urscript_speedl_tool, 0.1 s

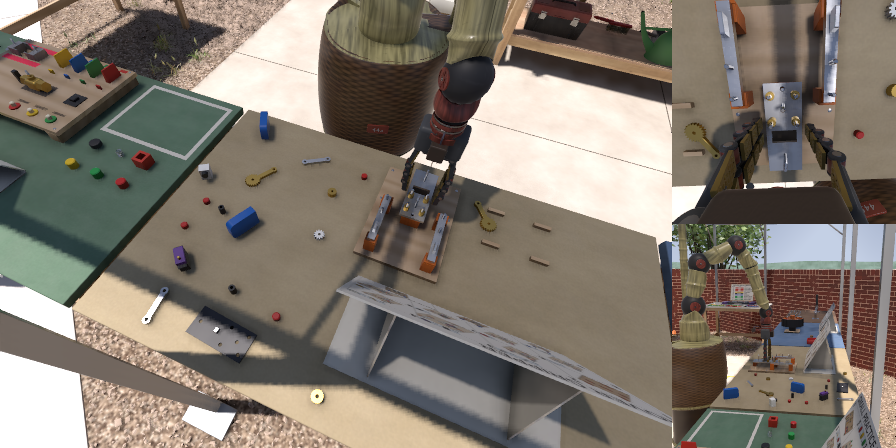R 220 587 492, 0 100 0, -92 0 39, 63. Base. Camera 1501, 3 83 55, 100 -4 0

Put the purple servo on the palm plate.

speedl(in_tool([0.001, 0.014, -0.122, 0.00, 0.00, 0.00]), a=5)
rq_move(132)
set_base([0.000, 0.000, 0.00])
